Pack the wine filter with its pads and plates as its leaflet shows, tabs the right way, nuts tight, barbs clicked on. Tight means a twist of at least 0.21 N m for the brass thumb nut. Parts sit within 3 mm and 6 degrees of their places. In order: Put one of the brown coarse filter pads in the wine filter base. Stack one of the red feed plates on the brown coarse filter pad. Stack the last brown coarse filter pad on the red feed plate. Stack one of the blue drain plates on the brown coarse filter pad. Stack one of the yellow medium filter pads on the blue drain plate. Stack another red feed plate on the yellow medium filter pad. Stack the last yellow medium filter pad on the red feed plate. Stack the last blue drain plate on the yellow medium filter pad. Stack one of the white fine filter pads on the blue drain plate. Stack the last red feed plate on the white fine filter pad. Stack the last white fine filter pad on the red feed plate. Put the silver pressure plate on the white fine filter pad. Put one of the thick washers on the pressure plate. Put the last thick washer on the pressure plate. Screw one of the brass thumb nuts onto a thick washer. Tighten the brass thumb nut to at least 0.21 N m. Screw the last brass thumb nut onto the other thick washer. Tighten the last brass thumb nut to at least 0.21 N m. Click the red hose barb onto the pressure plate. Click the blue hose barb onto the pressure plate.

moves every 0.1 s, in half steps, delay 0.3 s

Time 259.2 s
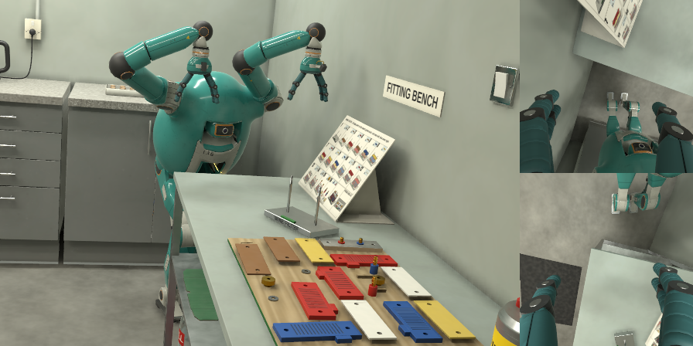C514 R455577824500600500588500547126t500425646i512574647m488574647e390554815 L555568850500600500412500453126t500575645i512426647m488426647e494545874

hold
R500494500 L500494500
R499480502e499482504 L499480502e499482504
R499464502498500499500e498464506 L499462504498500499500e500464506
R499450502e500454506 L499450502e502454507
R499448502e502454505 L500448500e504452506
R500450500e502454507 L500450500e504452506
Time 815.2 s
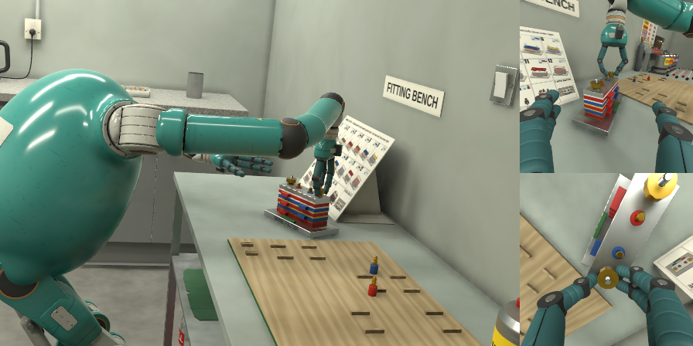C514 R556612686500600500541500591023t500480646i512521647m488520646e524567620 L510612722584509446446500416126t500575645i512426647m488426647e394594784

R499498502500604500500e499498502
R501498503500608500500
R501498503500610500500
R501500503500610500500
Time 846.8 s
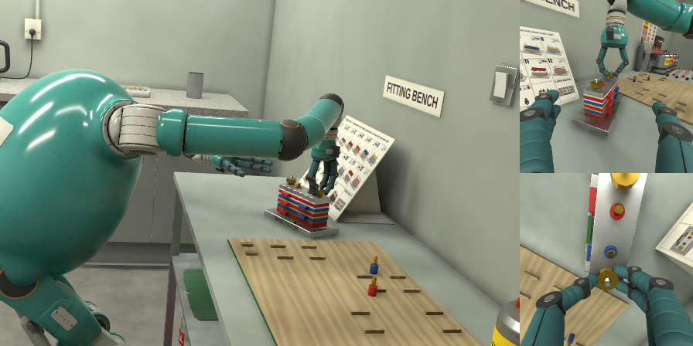C514 R555613687500600500568499574020t500481644i512518646m488518646e524568620 L510612722584509446446500416126t500575645i512426647m488426647e394594784

R500500500500522500500t500518492i500486495m500485494
R500500500500520500500t500521491i500485494m500483493
R500500500500520500500t500522490i500484494m500482493
R500500500500522500500
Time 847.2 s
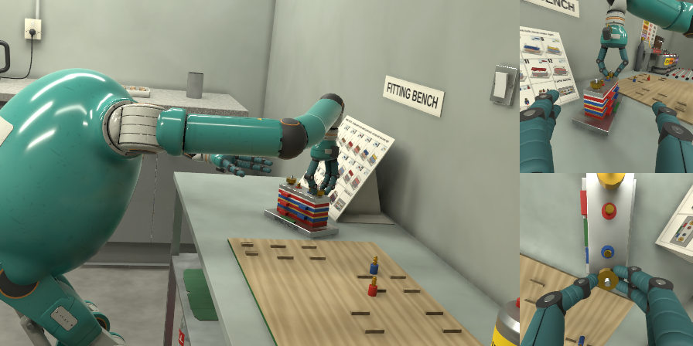C514 R555613687500600500577500564020t500481644i512518646m488519646e524567620 L510612722584509446446500416126t500575645i512426647m488426647e394594784

R501500498500522500500
R501500498500520500500
R501500498500516500500
R501500498500510500500
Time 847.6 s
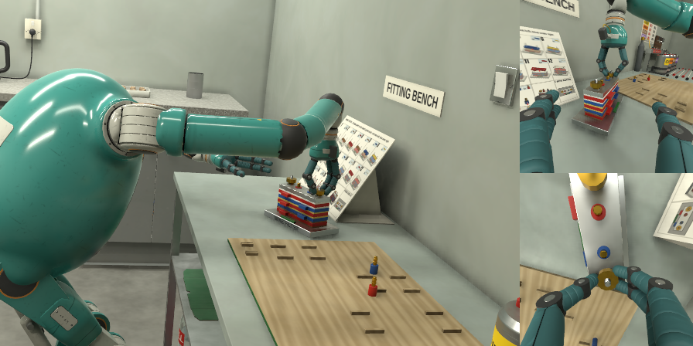C514 R555613687500600500586500551019t500481644i512517646m488518646e524567620 L510612722584509446446500416126t500575645i512426647m488426647e394594784

R501500498500508500500
R501500498498508499500
R501500498498508499500
R501500498500508500500
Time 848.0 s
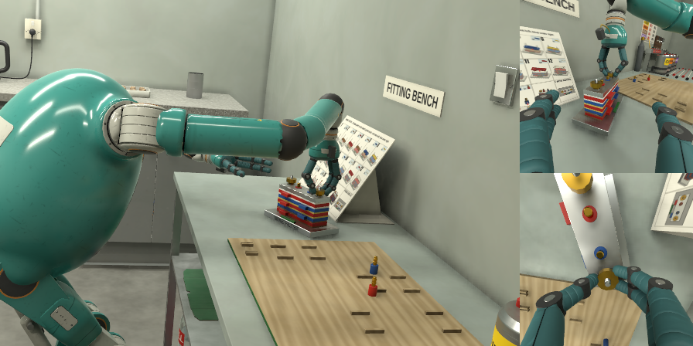C514 R555613687500600500591500542019t500481644i512517646m488518646e524568620 L510612722584509446446500416126t500575645i512426647m488426647e394594784

R501500498500508500500
R501500498500508500500
R501500498500508500500
R501500498500508500500
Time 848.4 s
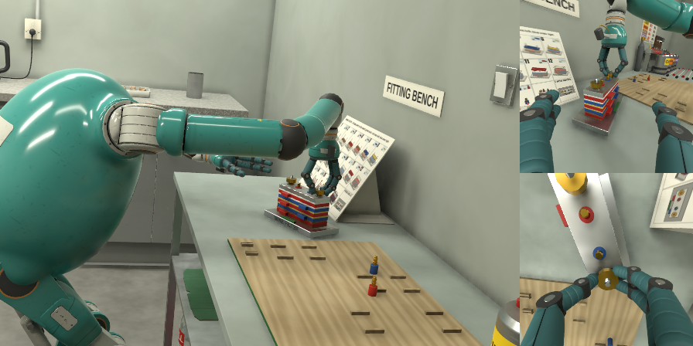C514 R555613687500600500593500537019t500481644i512517646m488518646e524568620 L510612722584509446446500416126t500575645i512426647m488426647e394594784

R499498497500508500500
R499498497500510500500
R501500498500514500500
R501498498500518500500
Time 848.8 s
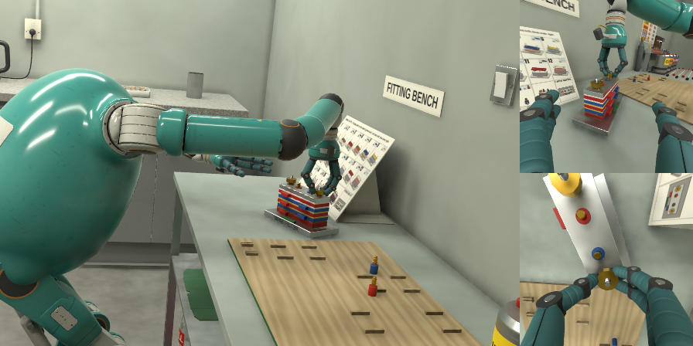C514 R555613687500600500594500533019t500481644i512517646m488518646e524568620 L510612722584509446446500416126t500575645i512426647m488426647e394594784

R501498498500522500500
R500500500499522502500
R500498500500522500500
R500498500500522500500
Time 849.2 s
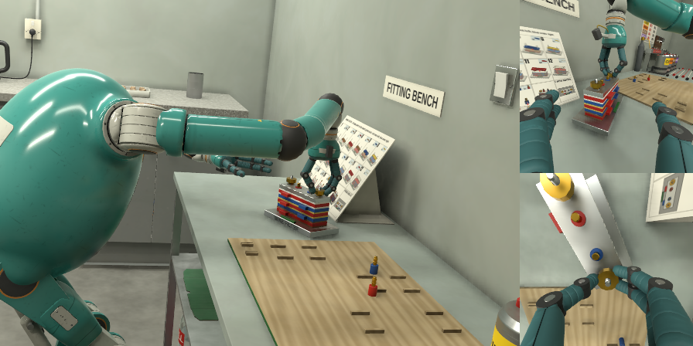C514 R555613687501600500597499523019t500481644i512517646m488519646e524568620 L510612722584509446446500416126t500575645i512426647m488426647e394594784

R500500500500522500500
R500500500500522500500e500494500
R501500498500522500500
R501500498500522500500
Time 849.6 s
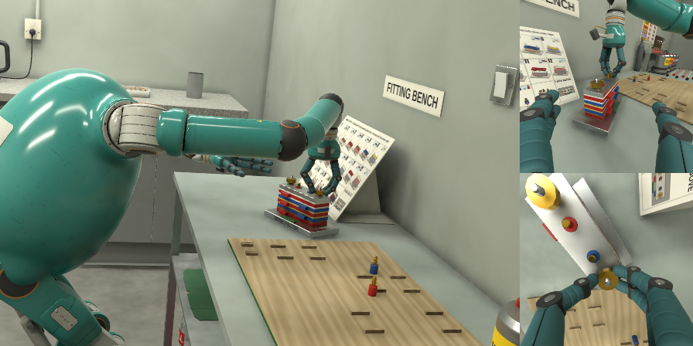C514 R555613687500600500600500508019t500481644i512517646m488519646e524568621 L510612722584509446446500416126t500575645i512426647m488426647e394594784

R501500498500522500500
R501500498500522500500
R501500498500522500500
R501500498500522500500
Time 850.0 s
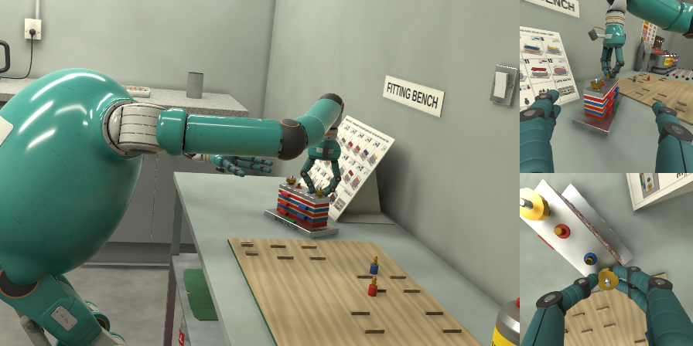C514 R555613687500600500600500493019t500481644i512517646m488519646e524568621 L510612722584509446446500416126t500575645i512426647m488426647e394594784

hold
hold
hold
R499500497499510502500
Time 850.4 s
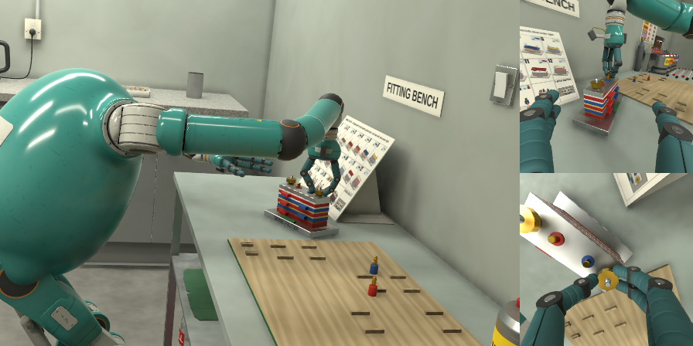C514 R555613687500600500597500478019t500481644i512517646m488519646e524568621 L510612722584509446446500416126t500575645i512426647m488426647e394594784

R499500497499518502500
R499500497500520500500
R499500497500520500500
R499500497500520500500
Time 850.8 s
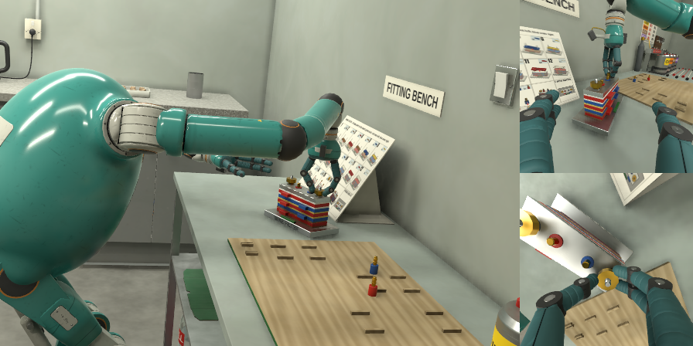C514 R555613687500600500597500474019t500481644i512517646m488519646e524568621 L510612722584509446446500416126t500575645i512426647m488426647e394594784

R499500497500520500500
hold
R499500497499506502500i500485494m500481492
hold
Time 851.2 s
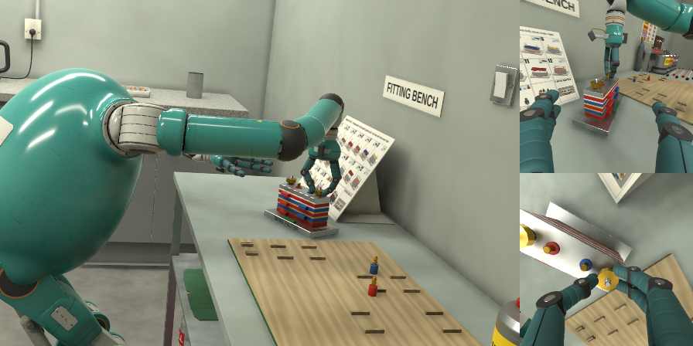C514 R555613687500600500593500462019t500481644i512517646m488519646e524568621 L510612722584509446446500416126t500575645i512426647m488426647e394594784

hold
R500500500500500500500
hold
hold
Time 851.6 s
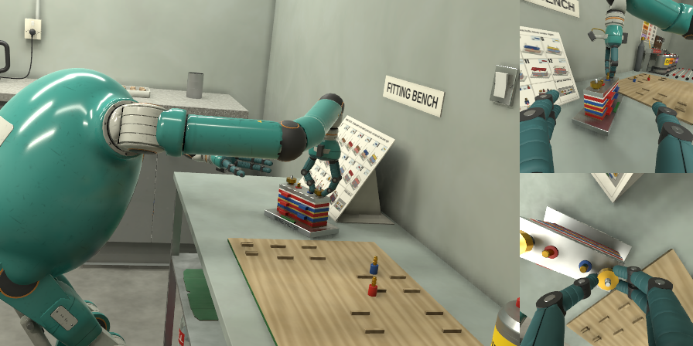C514 R555613687500600500590500456019t500481644i512517646m488519646e524568621 L510612722584509446446500416126t500575645i512426647m488426647e394594784

hold
Rt500518493i500487496m500484494
Rt500508497i500495498m500493498
Rt500499500i500501500m500501500
Rt500498500i500502500m500502500
Rt500497500i500503500m500503500
Rt500497500i500503500m500503500
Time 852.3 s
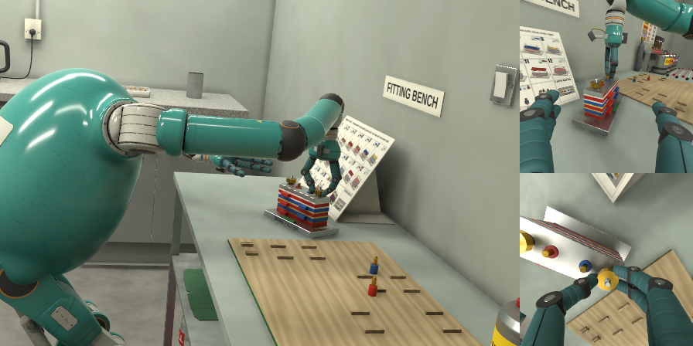C514 R556613687500600500590500457021t500481645i512517646m488519646e524568621 L510612722584509446446500416126t500575645i512426647m488426647e394594784

Rt500495500i500506500m500504500
hold
hold
hold
R500500500500498500500m500501500
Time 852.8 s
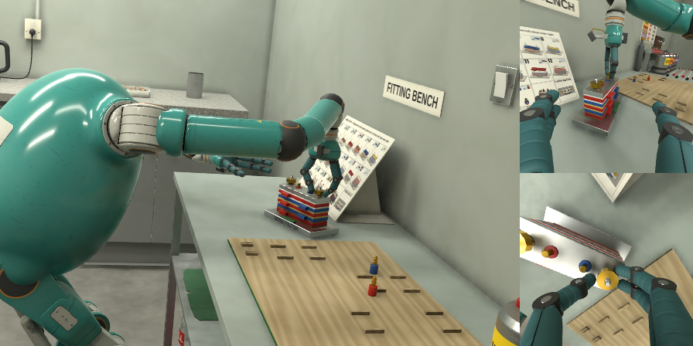C514 R555613687500600500590500456029t500476645i512522646m488523646e524568621 L510612722584509446446500416126t500575645i512426647m488426647e394594784

R499500497500468500500
R499498497500430500500
R499498497500408500500
R501498498500404500500
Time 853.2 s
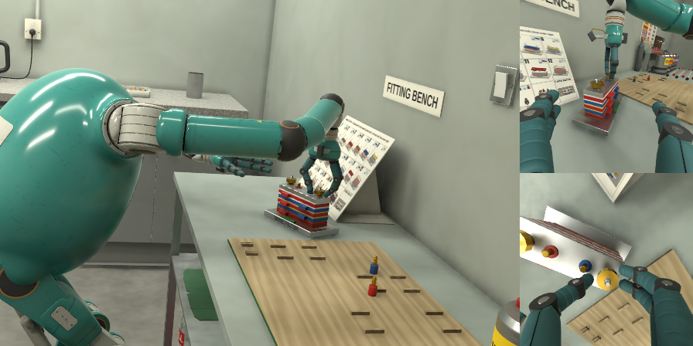C514 R555613687500600500591500459035t500473645i512525646m488525646e524568621 L510612722584509446446500416126t500575645i512426647m488426647e394594784

R501500498500434500500
R501500498500474500500
R500500500500494500500
Rt500501500i500498500m500498500
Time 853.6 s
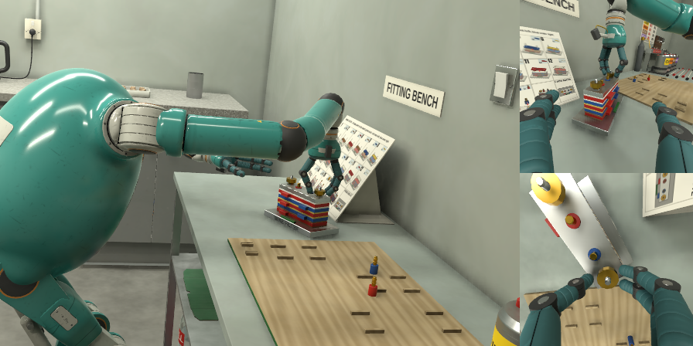C514 R555612687500600500598500522035t500473645i512525646m488526646e524568620 L510612722584509446446500416126t500575645i512426647m488426647e394594784

Rt500504500i500496500m500495500
hold
Ri500496500m500495500
Rt500503500i500496500m500495500
